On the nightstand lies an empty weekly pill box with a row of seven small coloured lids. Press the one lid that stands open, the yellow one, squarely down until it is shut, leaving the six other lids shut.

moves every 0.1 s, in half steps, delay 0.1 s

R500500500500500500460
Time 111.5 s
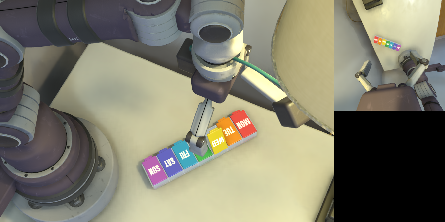C565 R500633310500600500454500411092e453593312

R499514502500492500460
R501536504500478500460
R503562509500462500460
R504584514500450500460
R503596518500442500460
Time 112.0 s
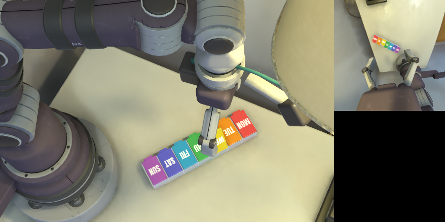C565 R500641311500600500469500405068e453593313

R501602517500438500460
R501602517500436500460
R501602517500436500460
R501596517501442498464
R501586515501448498500
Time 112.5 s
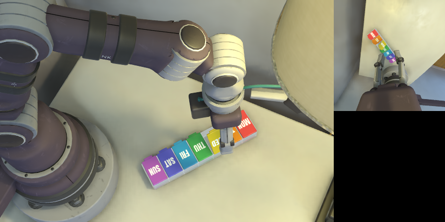C565 R501665315500600500519500402022e458595315

R500570513500456500500
R499552508500466500500
R501532504500480500500
hold
hold
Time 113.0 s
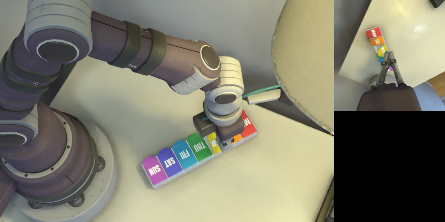C565 R501678317500600500545500411000e466599317

R500500500
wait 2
R496514505500498500500
R493536515
R489542522
R488530523
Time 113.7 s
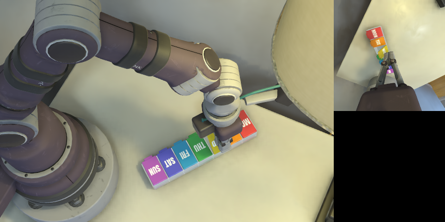C565 R500682318500600500546500411000e467600317

R489518522
R491514520
R489518520
R491520516
R494520513
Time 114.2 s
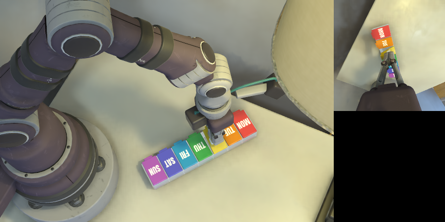C565 R498687323500600500546500411000e469602319

R495518509
R497516508
R499512504
R499508502
hold
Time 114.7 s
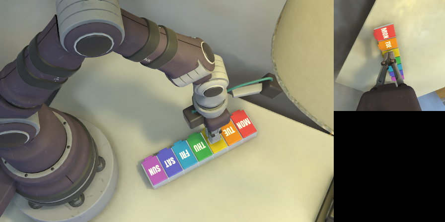C565 R497691325500600500546500411000e471604321

hold
R500484500502500501540
R500462500502500501540
R501434498500500500540
R500418494500500500540
R502408488500500500540
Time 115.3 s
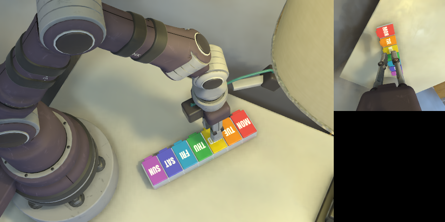C565 R497683325500600500546500411015e467601320

R503408484500500500540
R506416481500500500540
R504428480500500500540
R504444482500500500540
R502460486500500500537
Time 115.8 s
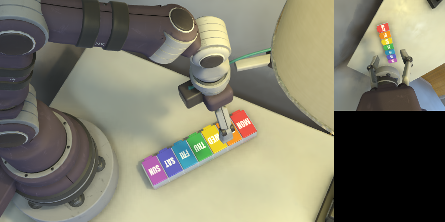C565 R498664321500600501546500411059e456594316

R501478492
hold
hold
hold
hold
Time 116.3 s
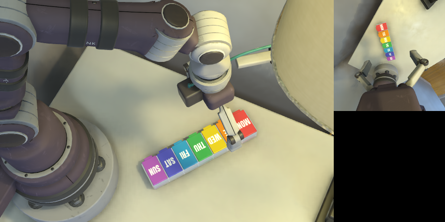C565 R498660320500600501546500411092e454593316

hold
hold
hold
hold
hold
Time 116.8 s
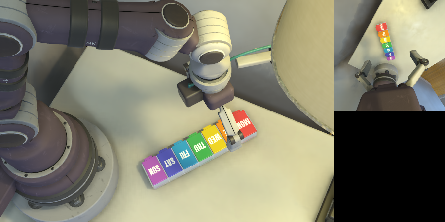C565 R498660320500600501546500411092e454593316

hold
hold
hold
hold
hold
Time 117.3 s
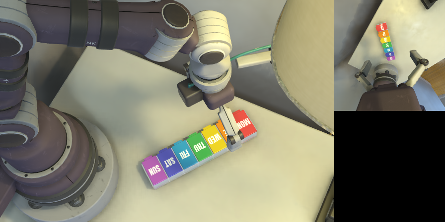C565 R498660320500600501546500411092e454593316

done
